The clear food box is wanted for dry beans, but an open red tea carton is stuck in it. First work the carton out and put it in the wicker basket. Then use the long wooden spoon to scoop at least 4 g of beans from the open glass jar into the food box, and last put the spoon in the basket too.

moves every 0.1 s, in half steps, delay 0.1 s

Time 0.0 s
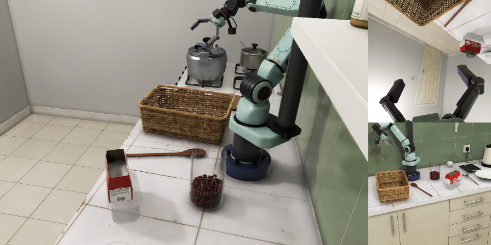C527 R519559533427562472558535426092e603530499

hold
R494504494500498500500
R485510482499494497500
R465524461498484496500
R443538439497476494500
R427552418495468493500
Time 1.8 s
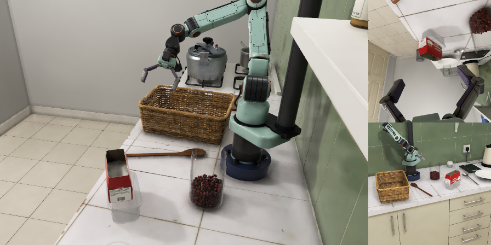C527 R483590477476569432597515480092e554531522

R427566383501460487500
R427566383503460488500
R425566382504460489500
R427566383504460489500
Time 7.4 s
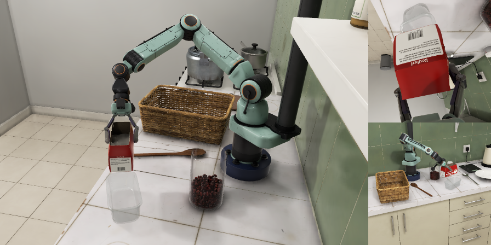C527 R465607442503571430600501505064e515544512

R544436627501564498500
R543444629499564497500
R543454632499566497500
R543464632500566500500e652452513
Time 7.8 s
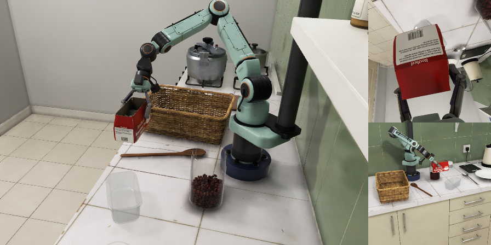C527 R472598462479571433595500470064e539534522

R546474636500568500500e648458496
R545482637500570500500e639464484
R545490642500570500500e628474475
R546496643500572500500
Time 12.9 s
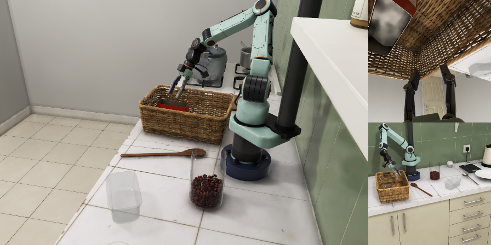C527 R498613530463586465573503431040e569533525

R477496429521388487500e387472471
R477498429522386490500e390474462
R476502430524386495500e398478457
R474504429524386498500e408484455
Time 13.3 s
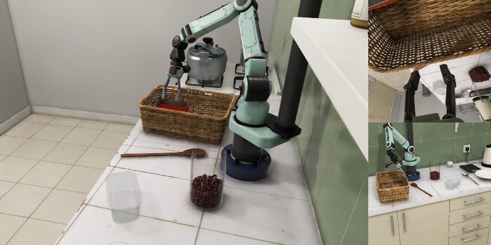C527 R494613519492592463599503486040e551529520

R473510431524388502500e417488456
R473514431525388505500e425494458
R473524431523388509500e433498461
R474532429521386512500e438504468
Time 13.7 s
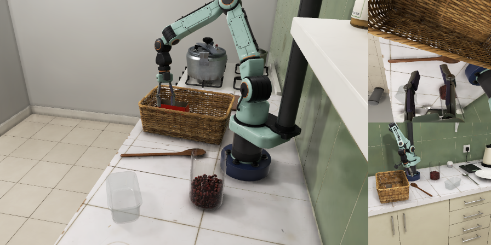C527 R490615508510597476589502545040e539528514

R474544429519386516500
R477558429517386519500
R478572427513386521500e440526488
R480584428512386523500
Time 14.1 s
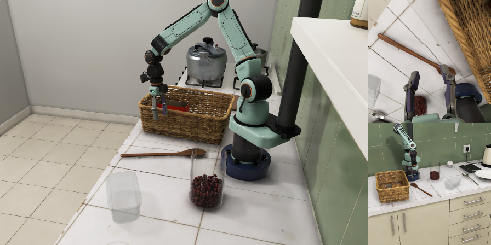C527 R486623497510599493546502589040e529530509

R481592433508396521500
R484592444506414517500e433554503
R490578462504442514500e447554511
R494558478502466508500e463548516
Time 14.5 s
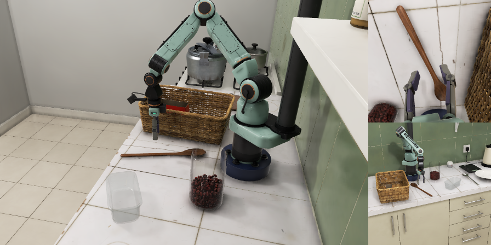C527 R483638488502600500497500600040e519538510

R497534489e480532514
hold
hold
hold
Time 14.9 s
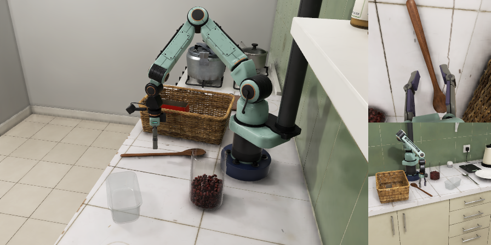C527 R483642486500600500491500600040e516542512

hold
R500508500
R500518500
R500534500
R501544498500498500500e478542515
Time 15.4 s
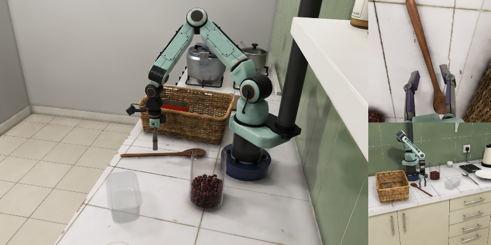C527 R483644486500600500491500600040e515543512

R501550498e476552521
R501546498e479550520
R501536498
R500524500
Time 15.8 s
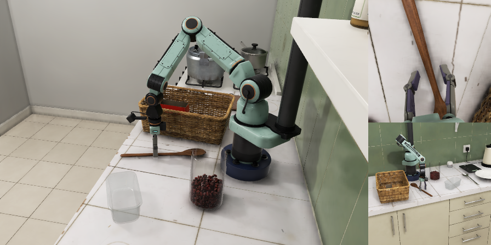C527 R483651486500600500490500599040e512551515

R500514500
hold
hold
R500502500500500500460
hold
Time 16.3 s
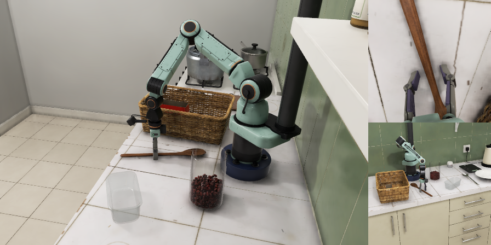C527 R483653486500600500490500599040e511552515

hold
hold
hold
hold
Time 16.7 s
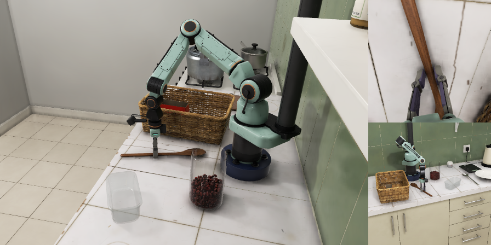C527 R483652486500600500490500599017e511552515

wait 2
R500496500
R500482500
R500452500
R500420500
R500394500
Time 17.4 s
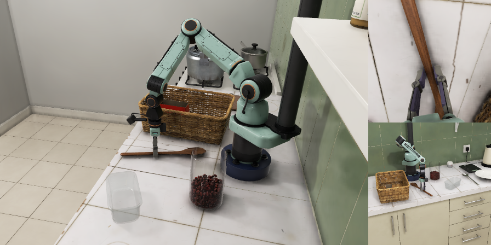C527 R483649486500600500490500599017e514548515

R501376498
R502368497500504500500
R507364492500510500500
R515366483500524504500
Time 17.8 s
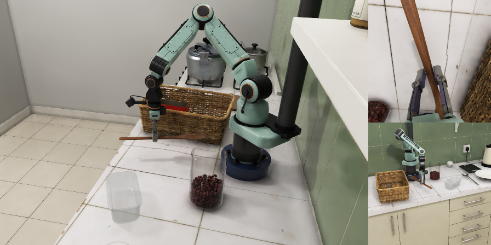C527 R483630486500600500491500600017e525534511

R525374473500538507500
R537392461501554510500e591428451
R544412452503566511500
R550438446505574512500
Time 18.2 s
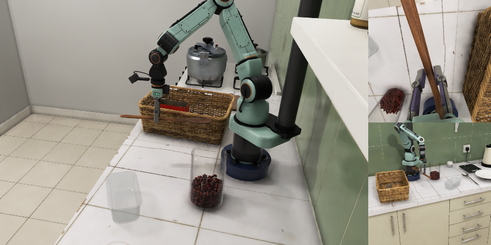C527 R486610482495600501511500599017e539522504

R551458444504578514500
R554472443506580513500
R553474445506580513500
R552472447509578512500e523484469
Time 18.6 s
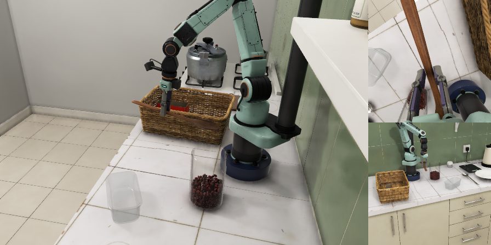C527 R494603473490599507551499586017e547517497

R548468449507574511500
R539470458507560508500
R530476469506546506500
R517484482
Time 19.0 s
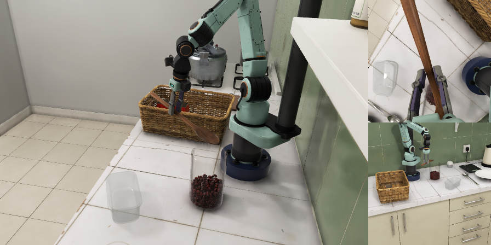C527 R501599465488598516579500561017e549515493

R508492491502514501500
hold
hold
hold
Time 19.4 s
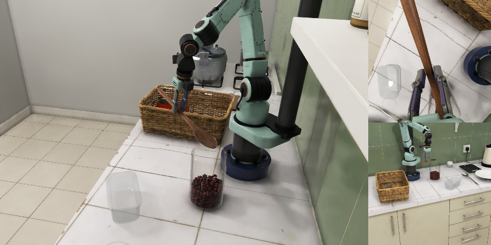C527 R503597463489598518584500554017e549515492

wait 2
Re511496490
Re518492481
R501498498502500501500e522490474
R504496498505500503500e517492475
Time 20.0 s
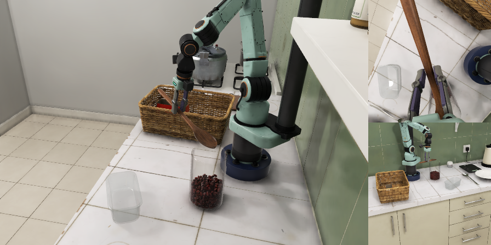C527 R503597463489598518584500554017e551514490

R507494492512502507500
R512490488521502515500
R516486481530504520500
R520482477537504524500
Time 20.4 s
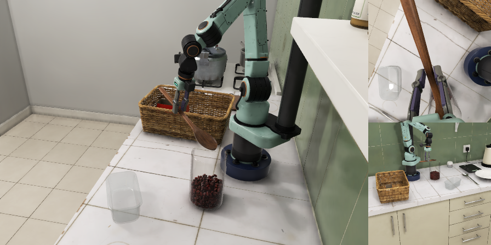C527 R504596462485596525585500553017e553513484

R522480474540504526500
R524478470542504527500
R525478466544502528500
R525480461544502528500
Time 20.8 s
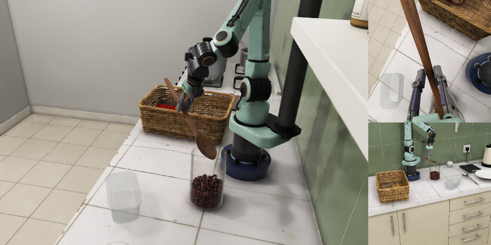C527 R507593458473585545586500551017e557511470

R526482460547500527500
R525486457547500527500
R526488455545500526500
R526492455545500526500
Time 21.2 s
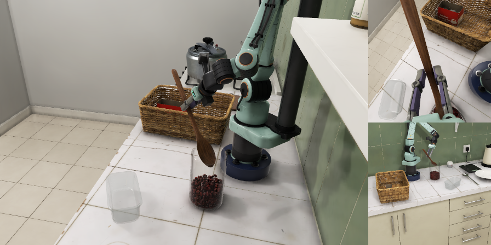C527 R511590452462566565586500551017e564515449

R529498454542500527500e566566379
R528506456540500526500
R525514457537500524500
R522522462533500519500
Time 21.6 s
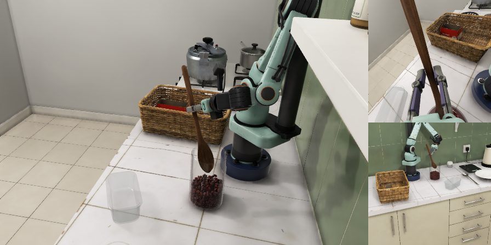C527 R516590445454543577586500551017e574526431

R519532467526500515500
R518540473519500511500
R512544479512500507500
R511542485505500503500
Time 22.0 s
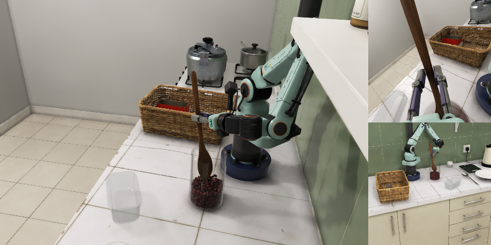C527 R519595439451528583586500551017e578537420

R505538491497500498500
R502530497488500493500
R499524502481500489500
R498520503478500487500
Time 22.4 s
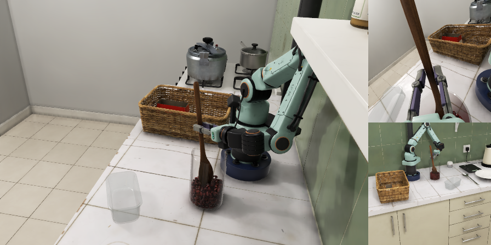C527 R519601438451530582586500551017e576537420

R498520503478500487500
R499520502479500488500
R501522498484500491500
R503524495488500493500
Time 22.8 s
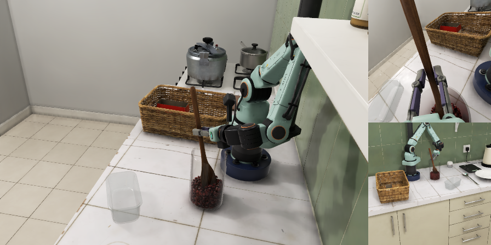C527 R519604439454542578586500551017e572532423

R504526493
R504522493
R503518495
R503510495
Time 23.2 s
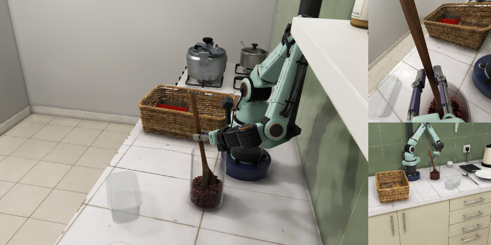C527 R520608438455546576586500551017e571532423

hold
hold
hold
R500500500
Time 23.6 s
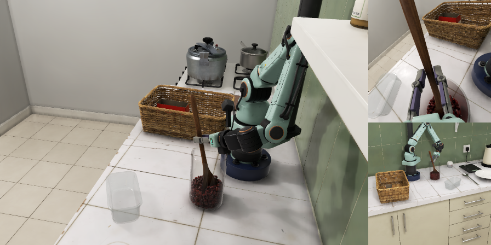C527 R520608437455546576586500551017e571533422

hold
hold
hold
hold
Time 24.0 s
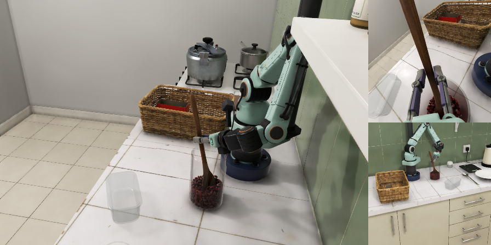C527 R520608437455546576586500551017e571533422

hold
hold
hold
hold
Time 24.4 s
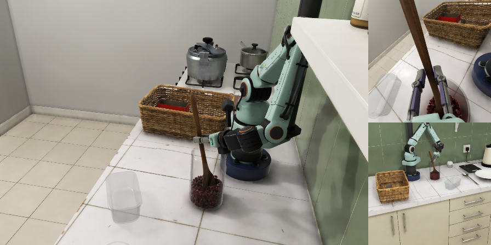C527 R520608437455546576586500551017e571533422

hold
hold
hold
hold
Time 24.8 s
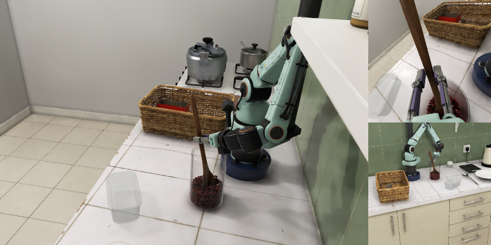C527 R520608437455546576586500551017e571533422

hold
hold
hold
hold
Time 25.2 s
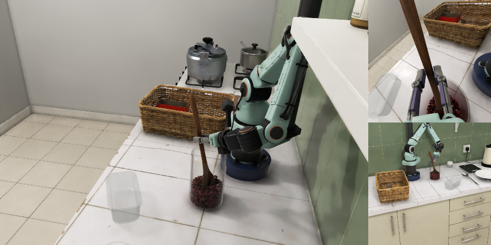C527 R520608437455546576586500551017e571533422

hold
hold
hold
hold
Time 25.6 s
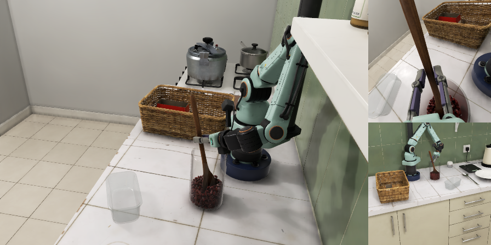C527 R520608437455546576586500551017e571533422

hold
hold
R500498500497500498500
R499494502495500497500
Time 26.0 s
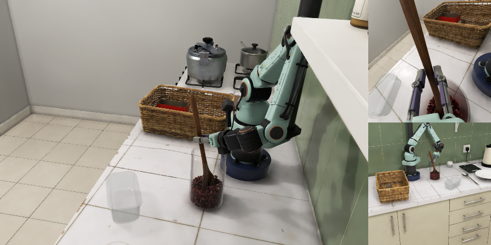C527 R520608437455546576586500551017e571532422

R496488507491500495500
R493482512488500493500
R491478516484500491500
R490476517483500490500
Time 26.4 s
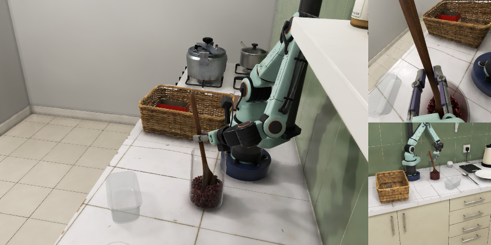C527 R519607438456551574586500551017e569528427

R489476519482500487500
R488476521482500487500
R487478522482500487500
R487480522481500489500
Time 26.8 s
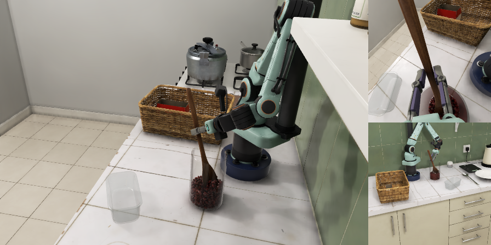C527 R517603441459560569586500551017e565521436

R486482524479500488500
R485484526479500488500
R485488526478502487500
R485490526478500487500
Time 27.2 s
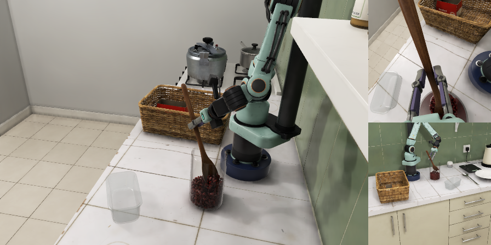C527 R515600445464570562586500551017e562516447

R485494526478500487500
R485496526478500487500
R485498526478500487500
R485502526476500486500
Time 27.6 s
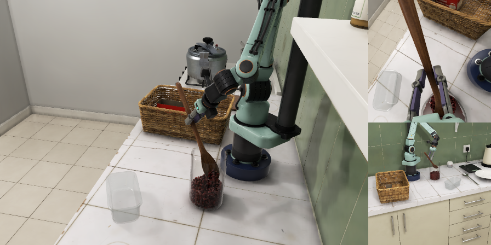C527 R513599449469580552586500551017e559513458

R486504524476500486500
R487506522476500486500
R488508521476500486500
R488512521476500486500
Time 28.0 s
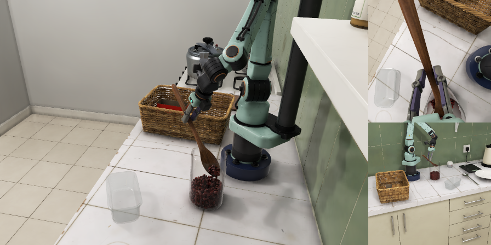C527 R511600453476588541586500551017e557512468

R489514519476500486500
R487514518476500486500
R490516517478500487500
R490516517478500487500
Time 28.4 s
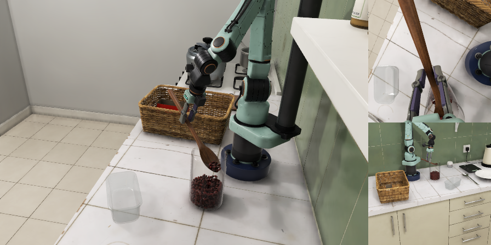C527 R509602456483594529586500551017e556511474

R490518517476500486500
R489518519476500486500
R489520519476500486500
R489520519478500487500
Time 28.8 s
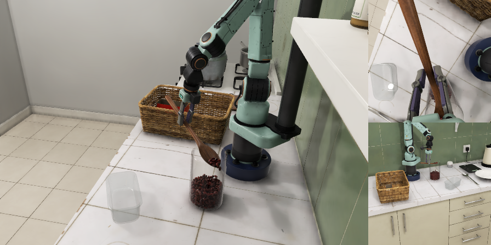C527 R507605459490598517586500551017e556512477

R490520517478500487500
R489520515478500487500
R491518511479500485500
R494516510480500486500
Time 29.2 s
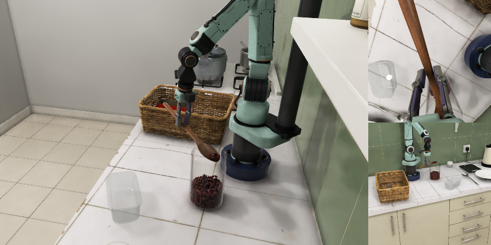C527 R506608461497600504586500551017e554512472

R494512510479500488500
R494510510481500489500
R495508509484500491500
R497506505488500493500
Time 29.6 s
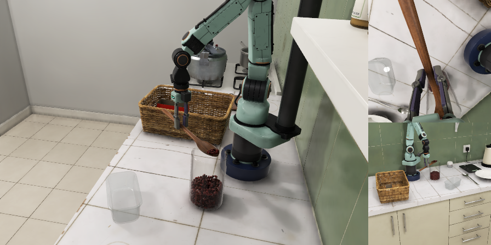C527 R505610463504600494586500551017e550513465

hold
hold
hold
hold
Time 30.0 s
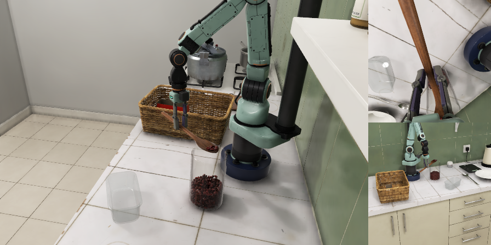C527 R505611463506599490586500551017e549513463

hold
hold
R491500499500502500500
R480500498498504499500
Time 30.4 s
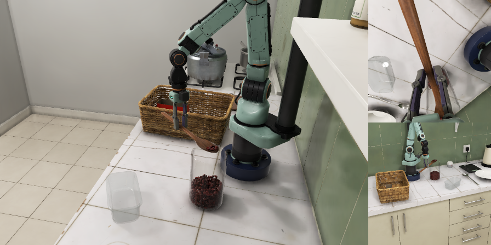C527 R505611463506599489586500551017e548513463

R463500497498506499500
R443502495497508498500
R423504492498512499500
R406510491497514498500
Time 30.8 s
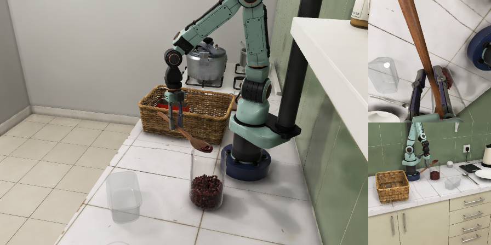C527 R498611463507599488588500548017e541516457

R397518491497516501500
R392528490497518501500
R392538490499518502500
R392548490502518501500e404568486
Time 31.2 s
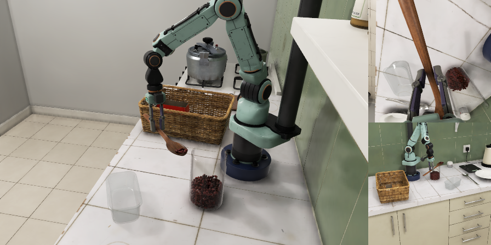C527 R483613462506599487592500540017e526524452

R397554491503516502500e411570490
R404556490505514503500e421570493
R413550491509512505500e437562493
R424542491513512505500
